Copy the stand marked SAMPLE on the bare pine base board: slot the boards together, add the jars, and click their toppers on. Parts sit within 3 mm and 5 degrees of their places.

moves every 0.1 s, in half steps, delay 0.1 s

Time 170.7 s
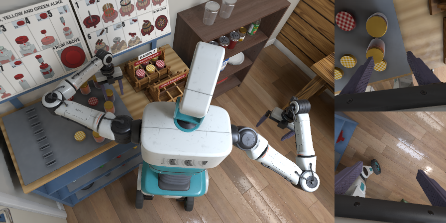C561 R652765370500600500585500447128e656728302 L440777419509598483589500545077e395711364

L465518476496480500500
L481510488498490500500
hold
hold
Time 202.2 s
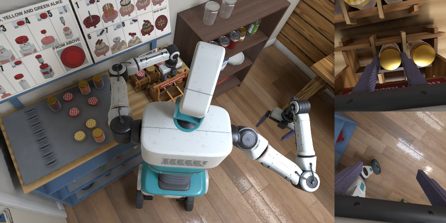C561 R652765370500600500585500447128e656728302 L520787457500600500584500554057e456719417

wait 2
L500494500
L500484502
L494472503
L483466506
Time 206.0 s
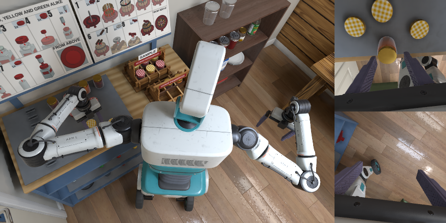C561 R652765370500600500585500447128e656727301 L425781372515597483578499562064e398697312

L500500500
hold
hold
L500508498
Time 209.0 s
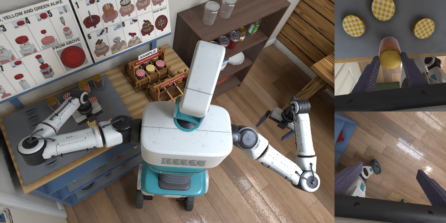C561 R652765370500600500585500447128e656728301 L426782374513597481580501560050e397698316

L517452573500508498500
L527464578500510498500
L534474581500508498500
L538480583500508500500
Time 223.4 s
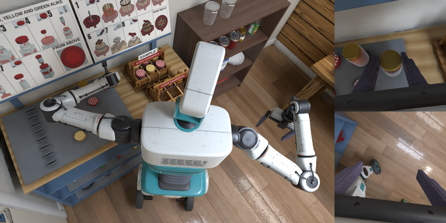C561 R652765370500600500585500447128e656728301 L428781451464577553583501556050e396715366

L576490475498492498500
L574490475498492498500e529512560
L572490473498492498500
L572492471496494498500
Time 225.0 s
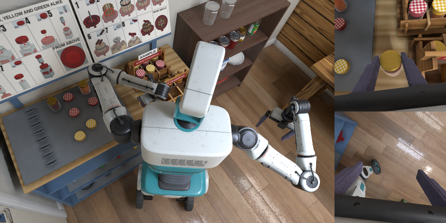C561 R652765370500600500585500447128e656728302 L486771419465584542577501564050e438710413

L560472457498508498500e575440527
L570476472498512498500e580432520
L576482491498516500500e581432512
L579488510500518500500e574434503
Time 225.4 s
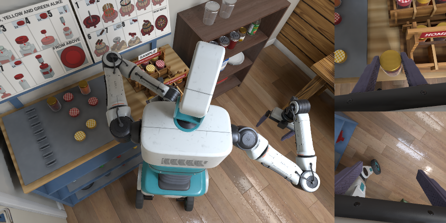C561 R652765370500600500585500447128e656728301 L500766413468584544582501557050e456696417

L578490524502520500500e565434494
L572494535504520500500e556440489
L569496545504520500500e548458490
L566500550506520501500
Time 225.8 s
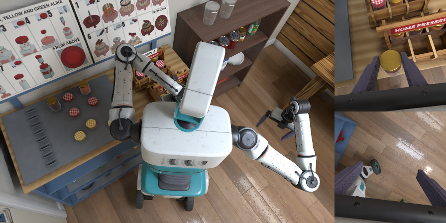C561 R652764370500600500585500447128e656728302 L516765420474583550589501545050e470684416

L564500552508520501500
L562502554508520503500
L560502556508518503500
L560502556508518501500e532504498
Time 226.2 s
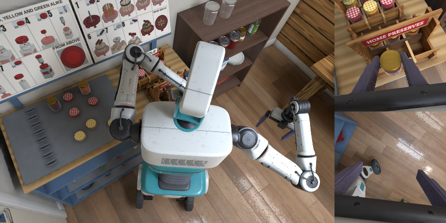C561 R652765370500600500585500447128e656728301 L530766432480580557595501532050e478685415

L560502556508516501500
L555502559508514501500
L547504562506512501500e518524502
L530502550504508500500
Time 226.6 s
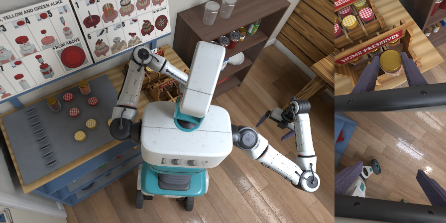C561 R652765370500600500585500447128e656728301 L542767445485576563598501522050e484688415

L516502532502506500500
L510500519
L507500511502502498500
hold
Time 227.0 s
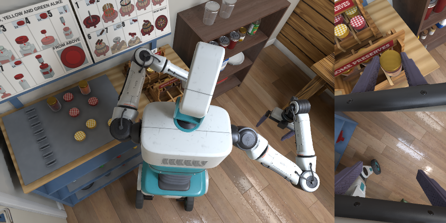C561 R652765370500600500585500447128e656728302 L545767450487576564598501519050e484689416

L500498502
hold
hold
L500500500
L500500504
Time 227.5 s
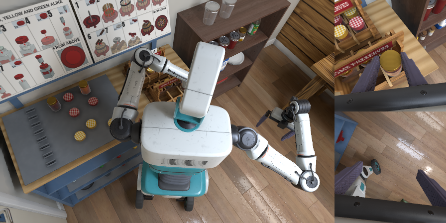C561 R652765370500600500585500447128e656728302 L545767451487575564598501519050e484689416

L499500508
L499500510
L501502510
L501504506
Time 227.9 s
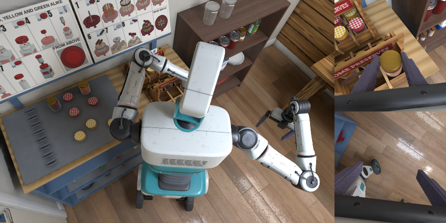C561 R652765370500600500585500447128e656728302 L545768453487575564598500519050e484690416

L500506502
L500508500
L500510498
L500510498
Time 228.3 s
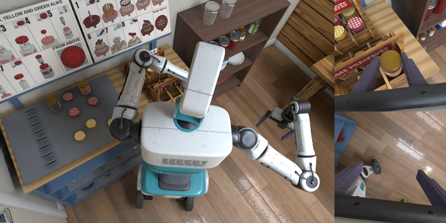C561 R652765370500600500585500447128e656728302 L545770453487576564598500519050e484691416

L500508498
L500508500
L500510500
L500510500
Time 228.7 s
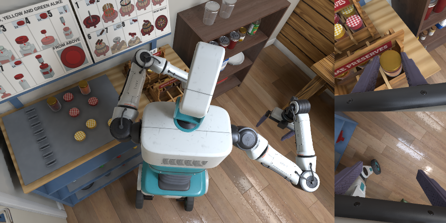C561 R652765370500600500585500447128e656728302 L545772453487575564598501519050e485693416

L500510498
L500510500
L500510500
L498510500
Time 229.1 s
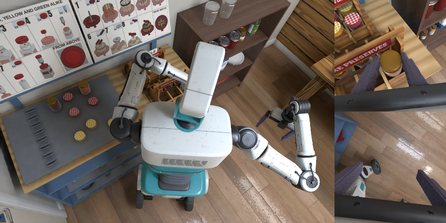C561 R652765370500600500585500447128e656728302 L545775453487575564598500519050e485694417

L498510500
L500510500
L502510498
L502510498
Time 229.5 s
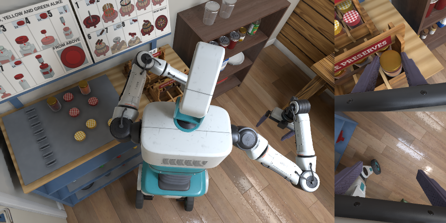C561 R652765370500600500585500447128e656728302 L545777453487575564598501519050e485696417

L500510500e506500499
L500510500
L500508500
L500508500
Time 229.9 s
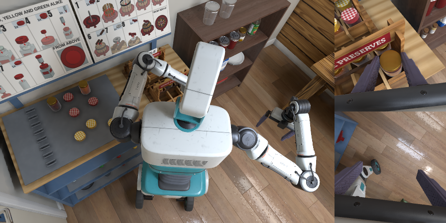C561 R652765370500600500585500447128e656728302 L545780453487575564598501519050e486697417

L500508500
L500510498
L502512498
L502510500
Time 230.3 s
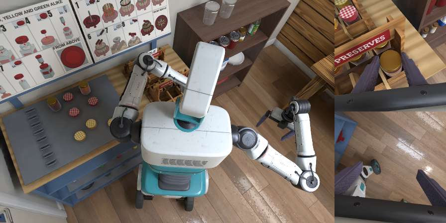C561 R652765370500600500585500447128e656728302 L545782453487575564598500519050e487699417

L500508500
L500506500
L500504500
L500504500
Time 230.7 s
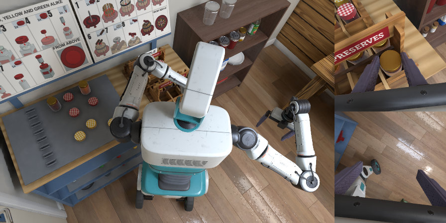C561 R652765370500600500585500447128e656728302 L545784453487575564598501519050e487700417

L500506500
L500506498
L500504498
L500504498
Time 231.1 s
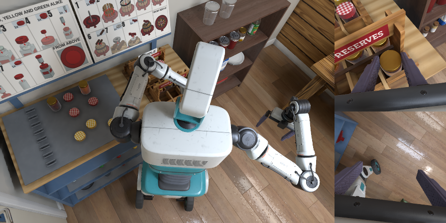C561 R652765370500600500585500447128e656728302 L545785453487575565598501519050e487701417

L500504500498500500500
L500500500
L500500500500500500500
hold
hold
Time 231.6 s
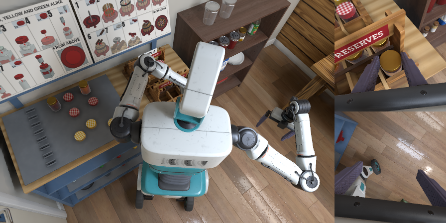C561 R652765370500600500585500447128e656728302 L545785453487575565598501519050e487701417

hold
hold
L500500500498500500514
L500500500498500500507
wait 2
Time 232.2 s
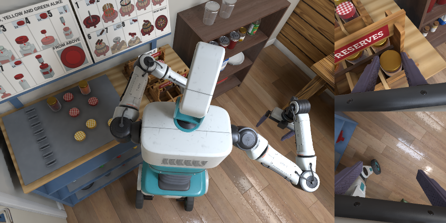C561 R652765370500600500585500447128e656728302 L545785453487576564598501519056e487701417

hold
hold
L500494496
L502482486
L503468478
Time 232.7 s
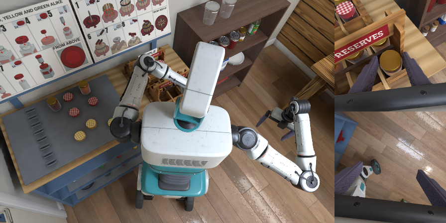C561 R652765370500600500585500447128e656728302 L545784452487576564598501519057e487700417

L503460476
L504468480
L501484490
hold
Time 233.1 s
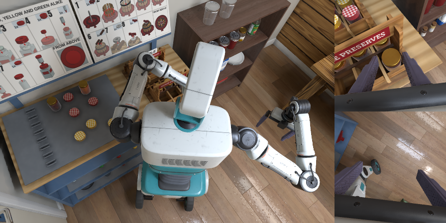C561 R652765370500600500585500447128e656728302 L546777448487576564598500519057e487696416

hold
hold
L488498486494496499500
L473494471486492496500
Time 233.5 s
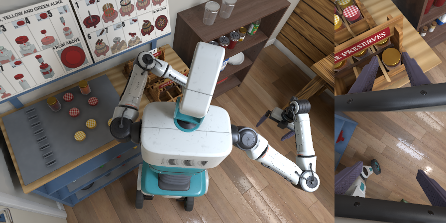C561 R652765370500600500585500447128e656728302 L545777447487577562598501520057e486696417

L455490454479490493500e449486506
L441490442471488492500
L433490437469486492500
L427492439469484492500
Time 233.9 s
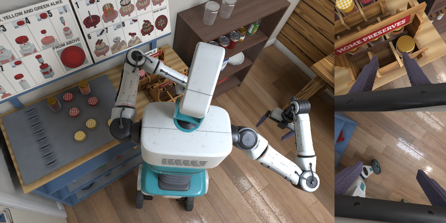C561 R652765370500600500585500447128e656728302 L533775435487588545596500528057e471694418

L423494438471484490500e406496494
L417496439473488491500
L412498445477490493500
L409500451477490493500
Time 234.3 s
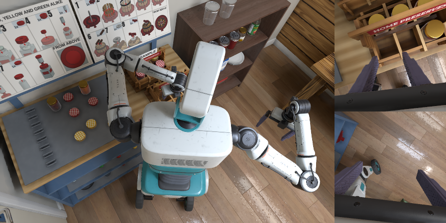C561 R652765370500600500585500447128e656728301 L515773422490596526593499537057e449694415

L407500456477488491500
L404500462479488493503
L403500484490492499500e401504439
L402502508503494504504
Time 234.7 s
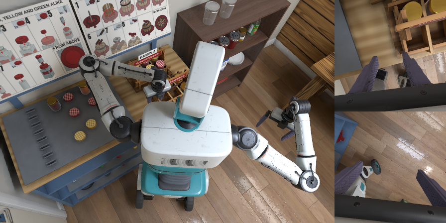C561 R652765370500600500585500447128e656728301 L494773416494599514590500544060e424696404

L406504529507494507500
L410504541507494507500
L410502547509494505500
L406502545509494505503
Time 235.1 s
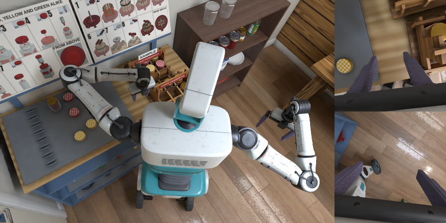C561 R652765370500600500585500447128e656728302 L474774424489598519588500548061e409699390

L401502538511494507500e452508432
L397504532513494510500
L396502524517494512500
L396502513517494512500
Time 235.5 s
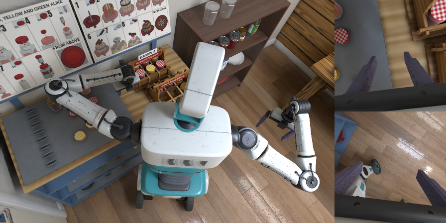C561 R652765370500600500585500447128e656728302 L452775431483594528586500552064e399702374

L394504509517494512500
L394506509519496512500
L396508511519496512500
L398508514518494514500
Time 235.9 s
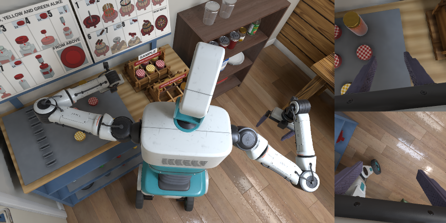C561 R652765370500600500585500447128e656728302 L429776433474588539584500555064e393708354

L399510520517494512500
L402512528517494512500
L403514536515496510500
L411514539513498510500
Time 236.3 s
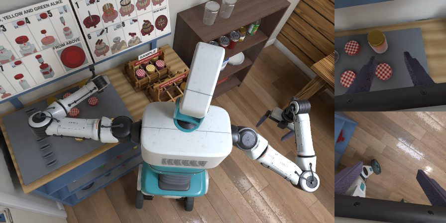C561 R652765370500600500585500447128e656728302 L407779439465580548582501558064e392710344

L434512530509498507500
L459510519505498505500
L476506513504498502500
L485504510
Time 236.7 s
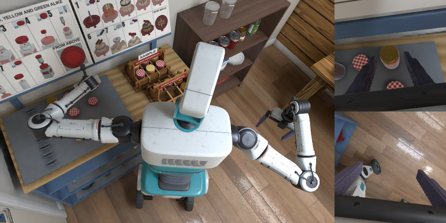C561 R652765370500600500585500447128e656728302 L396781445462577552581501559064e392710343

L491502505502500500500
hold
hold
hold
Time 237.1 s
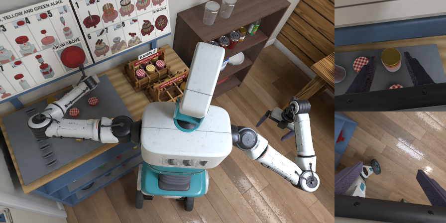C561 R652765370500600500585500447128e656728302 L395781445462576552581501559064e392710343

L500506504
L497512510
L492520513
L490524515500500500497
L491522511502500500508
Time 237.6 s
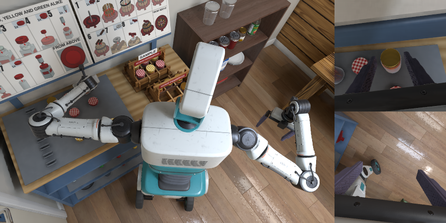C561 R652765370500600500585500447128e656728302 L394784447461576552581501559064e392710346

L493516509
hold
L500502502500500500497
L500500500
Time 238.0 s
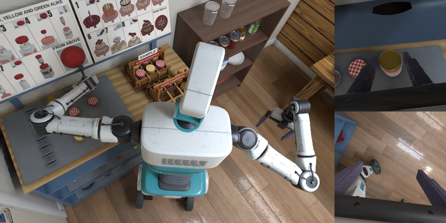C561 R652765370500600500585500447128e656728302 L392787449461576553581500559062e392710348

hold
hold
L500500500500500500497
hold
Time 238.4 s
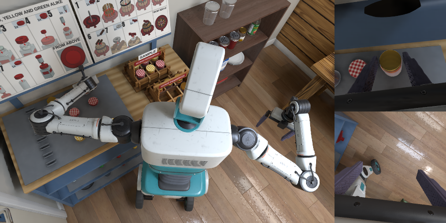C561 R652765370500600500585500447128e656728302 L392787449461576553581500559055e392710348

L500500500500500500497
hold
L500500500500500500497
hold
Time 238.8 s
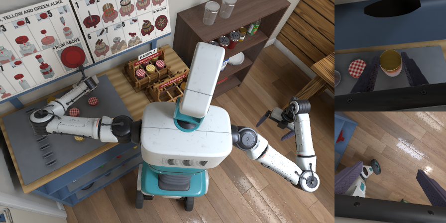C561 R652765370500600500585500447128e656728302 L392787449461576553581500559050e392710348

hold
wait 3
L500494498500500500490
L502490496500500500490
L509484491500500500490
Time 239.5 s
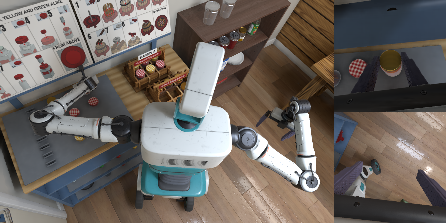C561 R652765370500600500585500447128e656728302 L392786448461576553581500559051e392710347

L520482484
L539474481
L557466479500498500500
L568470484498496498500
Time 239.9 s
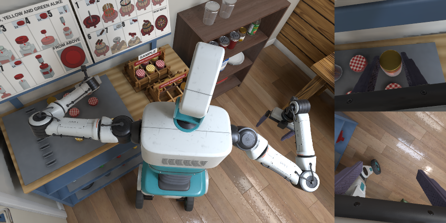C561 R652764370500600500585500447128e656728302 L400781444461576552580500559050e392710345

L576478491498496498500
L577486495498496500500
Re500498500 L579490494498498498500e509488560
L579494494498498498500
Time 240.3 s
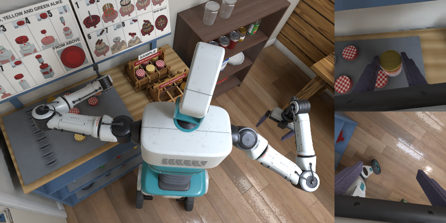C561 R652764370500600500585500447128e656728302 L417778442461578550579500562050e393709356

L577494495498498498500
L579500496496498498500
L579498496496498498500
L579496496498498498500
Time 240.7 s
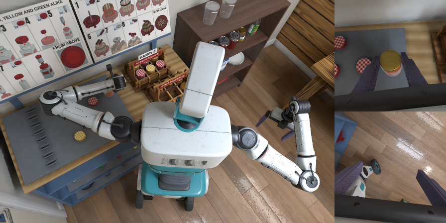C561 R652765370500600500585500447128e656728302 L434777441461579547577501563050e398706372

L579494494498498498500e537486575
L578496489496498498500
L576494487496498498500
L577496483497498496500
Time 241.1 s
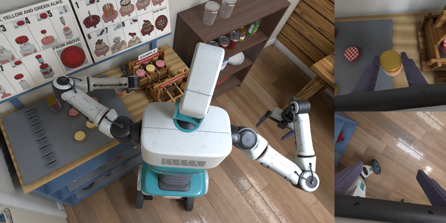C561 R652765370500600500585500447128e656729302 L451776439461581545576501565050e408704388

L575498479499498496500
L573496477498498498500e555496559
L572494473496498498500
L570490468496498498500
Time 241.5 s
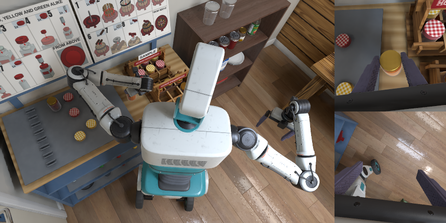C561 R652765370500600500585500447128e656728302 L468776434462583542575500566050e420704401

L569490462497498496500e563484546
L564486455497502496500e564460538
L558480451498506498500e565448530
L555478448498506500500e567452526
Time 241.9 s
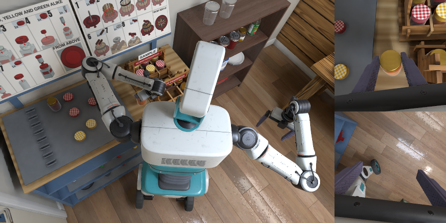C561 R652765370500600500585500447128e656728302 L482773424465584541576500565050e434697410

L555476448496504498500e572450521
L560476453496506498500e574450517
L563476463498508498500e579450512
L570482484500510500500
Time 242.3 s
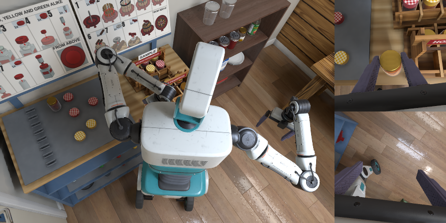C561 R652765370500600500585500447128e656728302 L495768414468585541579500561050e451686414

L576488507500512500500e571482509
L574492521500512500500
L573492533502512500500
L570494541506510503500
